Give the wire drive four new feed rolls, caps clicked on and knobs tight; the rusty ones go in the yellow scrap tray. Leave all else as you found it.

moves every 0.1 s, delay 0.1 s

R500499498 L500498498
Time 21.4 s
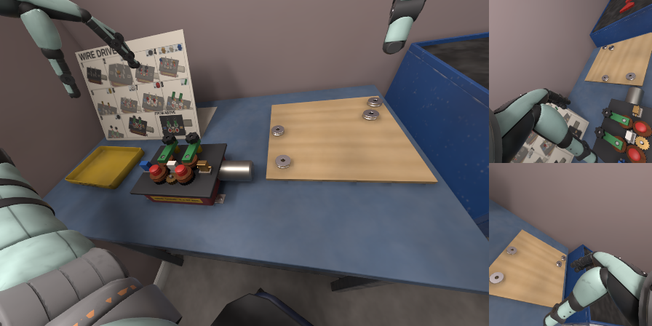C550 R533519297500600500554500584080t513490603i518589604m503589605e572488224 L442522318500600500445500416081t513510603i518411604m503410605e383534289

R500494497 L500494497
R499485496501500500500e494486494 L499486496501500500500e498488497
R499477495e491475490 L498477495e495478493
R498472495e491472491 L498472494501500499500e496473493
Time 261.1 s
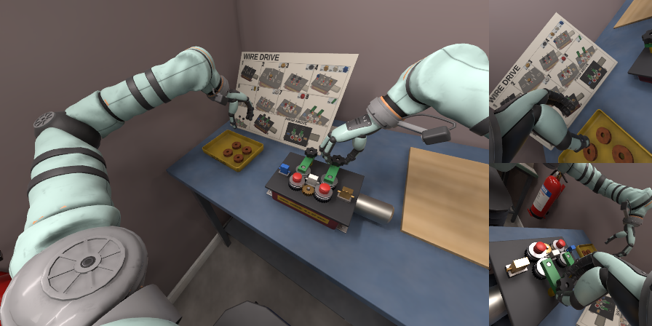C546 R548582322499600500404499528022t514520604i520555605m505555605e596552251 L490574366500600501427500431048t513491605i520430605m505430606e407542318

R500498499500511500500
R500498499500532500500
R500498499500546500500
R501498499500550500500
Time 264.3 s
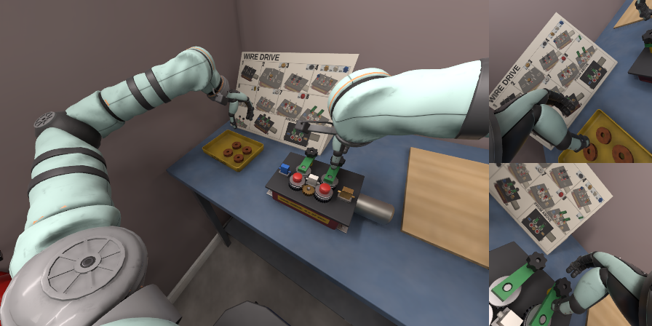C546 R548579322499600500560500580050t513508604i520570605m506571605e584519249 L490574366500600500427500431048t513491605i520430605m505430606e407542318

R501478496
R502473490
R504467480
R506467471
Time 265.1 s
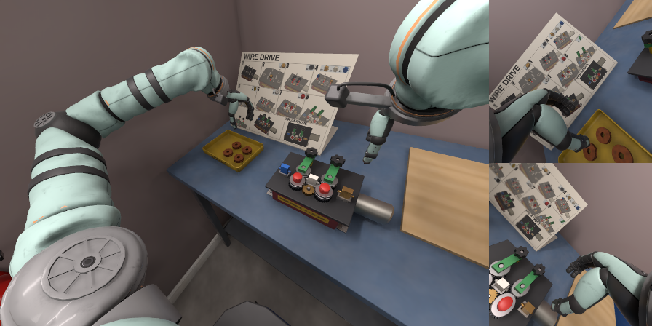C546 R552560306499600501559500580050t513508604i520570605m506571605e590506235 L490574366500600501427500431048t513491605i520430605m505430606e407542319

R502502489
R501503495
hold
R500499498
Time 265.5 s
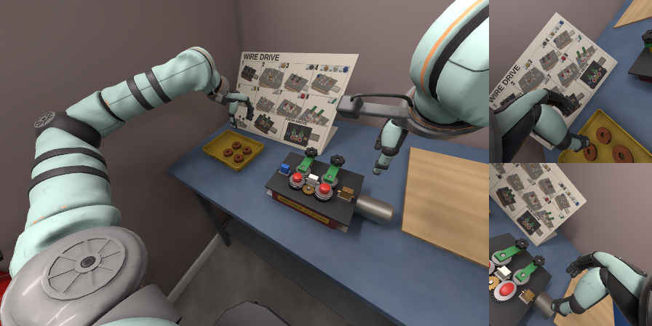C546 R553561302500600500559500580050t513508604i520570605m506571605e593505231 L490574366500600500427500431048t513491605i520430605m505430606e407542318

hold
hold
hold
hold
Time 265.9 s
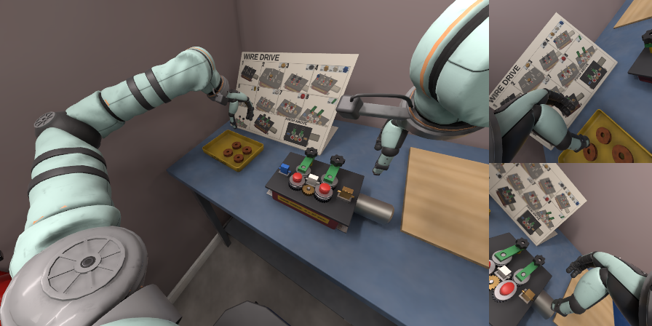C546 R552561302500600500560500580050t513508604i520570605m506571605e592505231 L490574366500600501427500431048t513491605i520430605m505430606e407542318

hold
hold
hold
hold
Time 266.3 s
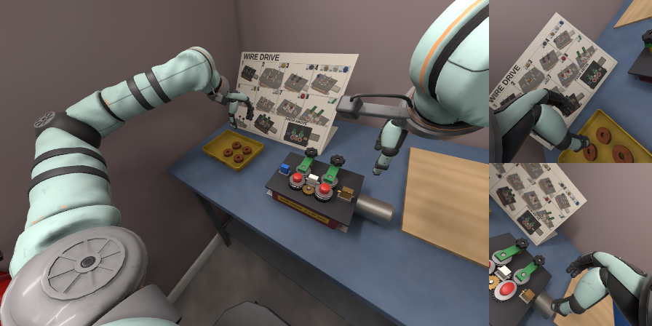C546 R552561302500600500560500580050t513508604i520570605m506571605e592505231 L490574366500600500427500431048t513491605i520430605m505430606e407542318

done
